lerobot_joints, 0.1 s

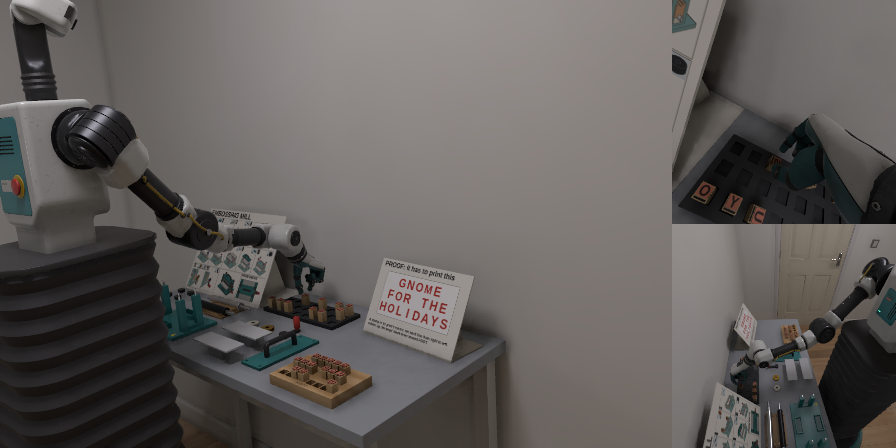R joints 39 -11 39 -7 -40 17, 644 -83 60, 2 21 -98, 100 -9 0, 10, tips 15 29 124, 15 65 126, 6 44 74, -10 40 66, -22 39 59. Torso joints 461. Base. Camera -597 -1271 595, 75 63 -20, 63 -77 -8
{"j1.pos": 38.9, "j2.pos": -11.3, "j3.pos": 39.1, "j4.pos": -7.4, "j5.pos": -39.9, "j6.pos": 17.1, "grip.pos": 10, "thumb_x.pos": 15.3, "thumb_y.pos": 29.1, "thumb_z.pos": 124.1, "index_x.pos": 14.9, "index_y.pos": 64.5, "index_z.pos": 125.7, "middle_x.pos": 6.4, "middle_y.pos": 43.5, "middle_z.pos": 74.1, "ring_x.pos": -10.2, "ring_y.pos": 40.4, "ring_z.pos": 65.9, "little_x.pos": -21.6, "little_y.pos": 39.1, "little_z.pos": 59.2, "t1.pos": 461.1, "forward.pos": 0.0, "left.pos": 0.0, "turn_left.pos": 0.0}

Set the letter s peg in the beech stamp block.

{"j1.pos": 38.3, "j2.pos": -11.3, "j3.pos": 40.3, "j4.pos": -7.3, "j5.pos": -40.5, "j6.pos": 16.9, "grip.pos": 10, "thumb_x.pos": 15.3, "thumb_y.pos": 29.1, "thumb_z.pos": 124.1, "index_x.pos": 15.1, "index_y.pos": 65.1, "index_z.pos": 125.4, "middle_x.pos": 6.3, "middle_y.pos": 43.4, "middle_z.pos": 74.1, "ring_x.pos": -10.2, "ring_y.pos": 40.4, "ring_z.pos": 66.0, "little_x.pos": -21.4, "little_y.pos": 39.2, "little_z.pos": 59.4, "t1.pos": 461.1, "forward.pos": -0.1, "left.pos": 0.1, "turn_left.pos": 0.0}
